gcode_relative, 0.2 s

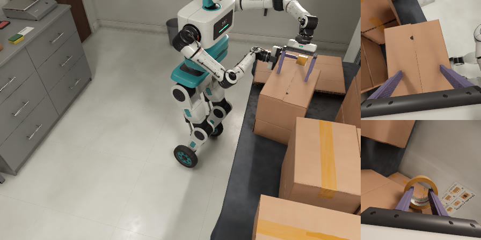R 553 151 241, 99 10 0, -4 37 93, 49. L 572 -38 297, 3 -35 -94, -100 -7 0, 128. Base. Camera 861 -1326 1248, -44 54 -71, 81 58 -6

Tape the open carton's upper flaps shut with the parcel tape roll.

T1 G91 G1 X0.2 Y-2.1 Z-0.5 A0.0 B0.0 C0.0 S80.3
T2 G91 G1 X0.0 Y0.0 Z0.0 A0.0 B0.0 C0.0 S128.0
